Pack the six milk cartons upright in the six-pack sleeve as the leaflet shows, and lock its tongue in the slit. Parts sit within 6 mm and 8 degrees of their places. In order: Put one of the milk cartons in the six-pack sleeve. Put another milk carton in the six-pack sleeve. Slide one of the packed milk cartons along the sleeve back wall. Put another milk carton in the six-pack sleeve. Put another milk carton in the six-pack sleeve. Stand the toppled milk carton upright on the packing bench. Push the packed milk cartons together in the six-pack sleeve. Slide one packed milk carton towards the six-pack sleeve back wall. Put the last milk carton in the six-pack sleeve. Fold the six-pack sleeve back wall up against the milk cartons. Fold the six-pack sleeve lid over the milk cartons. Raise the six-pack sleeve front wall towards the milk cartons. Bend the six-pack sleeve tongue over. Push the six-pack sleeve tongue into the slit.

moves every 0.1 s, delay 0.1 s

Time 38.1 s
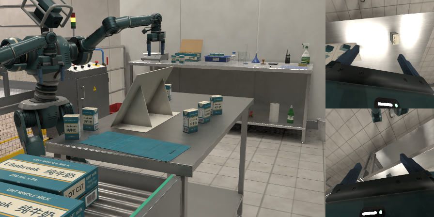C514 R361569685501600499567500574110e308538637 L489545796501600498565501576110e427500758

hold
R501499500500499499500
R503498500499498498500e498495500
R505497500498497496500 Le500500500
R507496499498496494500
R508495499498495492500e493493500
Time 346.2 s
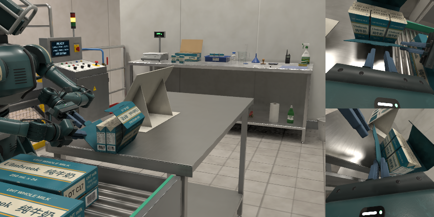C514 R424605577556532576568430479007e328564508 L420603601578551465460499409022e400591689

L500500500500500500496
hold
L500500500500500500496
hold
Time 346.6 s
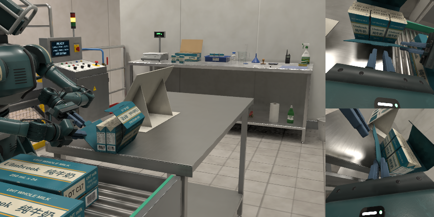C514 R424605577556532576568430479007e328564508 L420603601578551465460499409014e400591689

L500500500500500500496
hold
L500500500500500500497
hold
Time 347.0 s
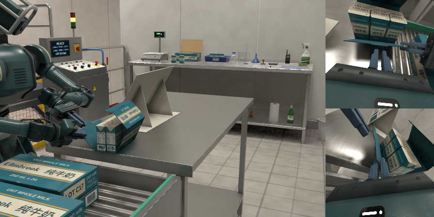C514 R424605577556532576568430479007e328564508 L420603601578551465460499409006e400591689

L500500500500500500497
hold
hold
hold
R499500500500501500497
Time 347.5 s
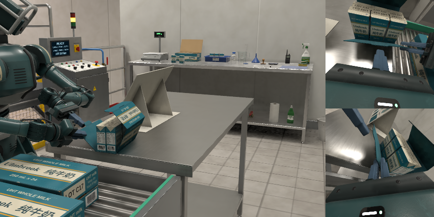C514 R424605577556532576568430479007e328564508 L420603601578551465460499409000e400591689

R498501499
hold
R498500499
hold
R499500499500500501496
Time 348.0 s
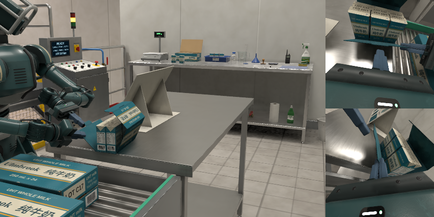C514 R423605577557532576568429479001e327563508 L420603601578551465460499409000e400591689

hold
hold
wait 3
L500499500
L501499500
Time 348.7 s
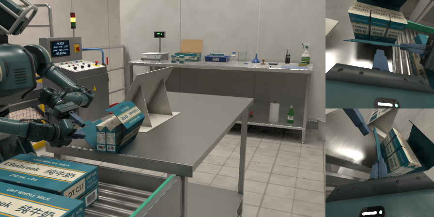C514 R423605577557532576568430479001e328563508 L420603601578551465460499409000e400591689

L502499499
L502499499
L502498499500501500500
L503498499
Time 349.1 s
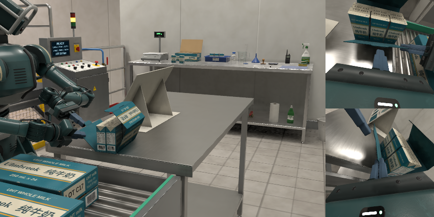C514 R423605577557532576568430479001e328563508 L421603601578551465460499409000e400591689

L504498499
L504498498
L504497498
L503496499
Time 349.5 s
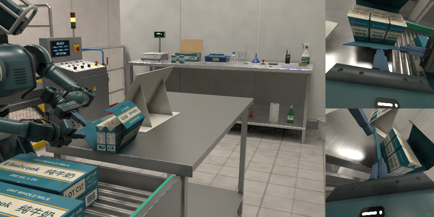C514 R423605577557532576568430479001e328563508 L423602600578552464459499409000e401590689

L503495499
L504495499
L504494499500500500500
R498501499 L504494499
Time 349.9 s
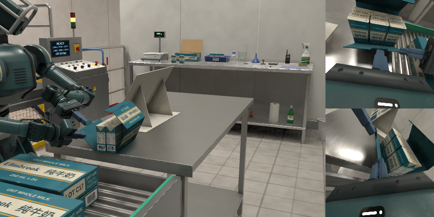C514 R423605577557532576568430479001e328563508 L424600600578552464459499409000e402589689

L504494499
L504495498
L504496498
L504498498
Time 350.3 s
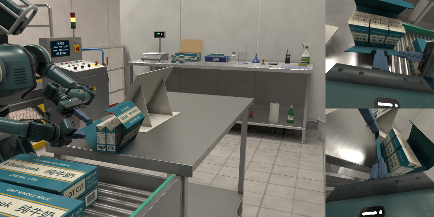C514 R423605577557532576568430479001e328563508 L426598600578552464459499409000e402588689

L504498498
L505498498
L505498498
L505499498
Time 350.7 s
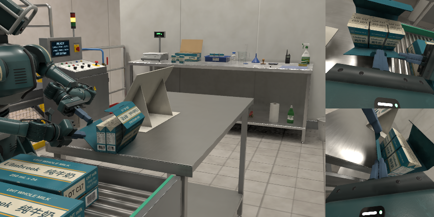C514 R423605577557532576568430479001e328563508 L428597599578552464459499409000e403587688

L505500498
L504501499
L504501499
L503502499
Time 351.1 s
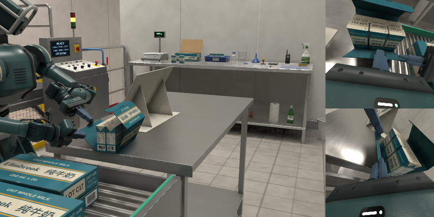C514 R423605577557532576568430479001e328563508 L429597599578552464459499409000e403586688

hold
L502502500
hold
hold
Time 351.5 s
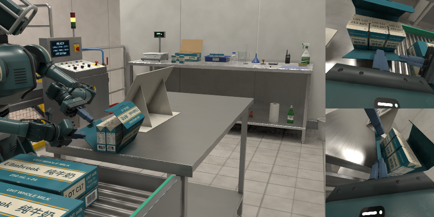C514 R423605577557532576568430479001e328563508 L430598598578552464459499409000e403586688

hold
hold
L501501499
L501502499
L501502499
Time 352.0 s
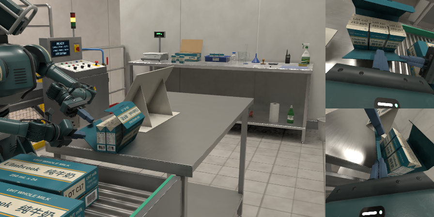C514 R423605577557532576568430479001e328563508 L430598598578552464459499409000e403587688

L500502499
L500502499
L501503500
hold
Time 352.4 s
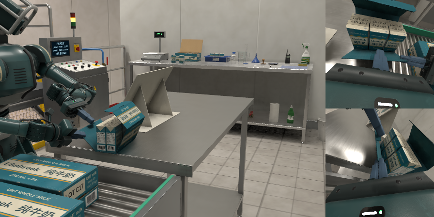C514 R423605577557532576568430479001e328563508 L430599598578552465459499409000e403587688

L500501500
hold
hold
hold
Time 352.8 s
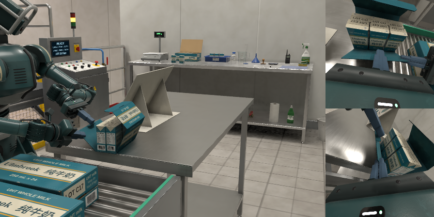C514 R423605577557532576568429479001e327563508 L431599598578552464459499409000e403587689

L499499500
L498497500
L497494500
L495494501
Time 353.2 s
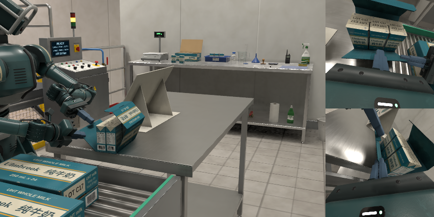C514 R423605577557532576568429479001e327563508 L430598598578552464459499409000e403587688

L493495502
L491497503
L490499503
L491499503
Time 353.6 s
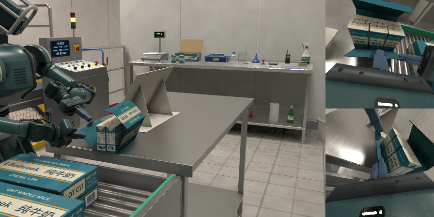C514 R423605577557532576568430479001e327563508 L427596599578552464459499409000e403587688

L493499502
L494500501
hold
hold
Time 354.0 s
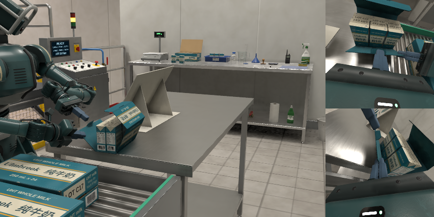C514 R423605577557532576568430479001e327563508 L424596600578552464459499409000e403587688

hold
L501500500
L502500499
L504500499
L505500498
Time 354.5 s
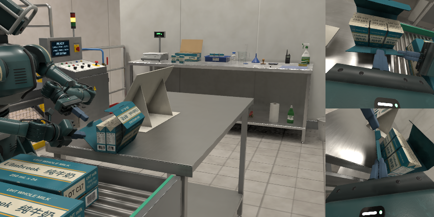C514 R423605577557532576568430479001e327563508 L424596600578552464459499409000e403587688

L506500498
L507500498
L507500498e500502500
L507500498
